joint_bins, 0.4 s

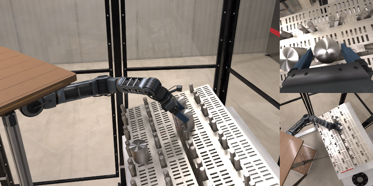R joints 12 84 72 90 -49 -79 130, 776 -577 1224, 48 -51 -71, -74 -67 -1, 94. Torso joints 430. Camera -333 -1180 2007, 69 55 -47, 62 -79 -1

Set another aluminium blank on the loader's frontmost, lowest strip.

136 122 133 107 134 143 136 255 128
